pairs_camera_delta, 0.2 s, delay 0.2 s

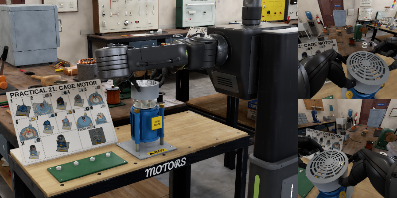R 25 -65 1631, -47 87 -15, -62 -20 76, 33, tips 10 8 105, 11 72 105, 6 37 55, -8 35 49, -18 35 44. L -60 -46 1567, 49 65 58, 63 20 -75, 34, tips 9 -8 104, 11 -71 105, 5 -37 58, -8 -35 51, -18 -34 47. Base. Camera 1412, -1 -96 -27

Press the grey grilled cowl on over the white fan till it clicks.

R: position x=-1 y=+28 z=+6 rotation rx=-0.1 ry=-0.1 rz=+0.0 grip=-14 thumb thumb_x=+4 thumb_y=+7 thumb_z=+0 index index_x=+2 index_y=-8 index_z=+0 middle middle_x=+0 middle_y=+0 middle_z=-1 ring ring_x=-1 ring_y=+1 ring_z=-1 little little_x=+0 little_y=+0 little_z=+0 | L: position x=+2 y=+27 z=+9 rotation rx=+0.1 ry=+0.2 rz=-0.1 grip=-15 thumb thumb_x=+5 thumb_y=-3 thumb_z=+0 index index_x=+2 index_y=+4 index_z=+0 middle middle_x=+0 middle_y=+0 middle_z=-2 ring ring_x=+0 ring_y=+0 ring_z=-1 little little_x=+0 little_y=+0 little_z=-1 | base forward=+0 left=+0 turn_left=+0.0
